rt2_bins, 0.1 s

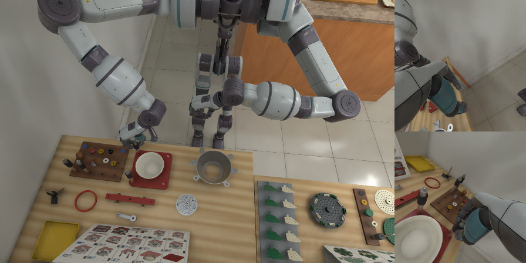R 532 -367 131, -1 1 -100, 16 -99 -1, 18, tips 20 38 153, 34 76 155, 9 75 154. L 378 -79 197, -1 -3 -100, 3 100 -3, 23, tips 21 -28 153, 22 -88 154, 9 -54 93. Base. Camera 996 -63 1113, -50 -2 -87, -10 99 3

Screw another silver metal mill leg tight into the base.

0 128 128 128 128 128 161 214 129 127 128 129 129 128 128 128 128 128 128 128 128 128 128 205 128 128 128 128 128 128 128 128 128 128 128 128
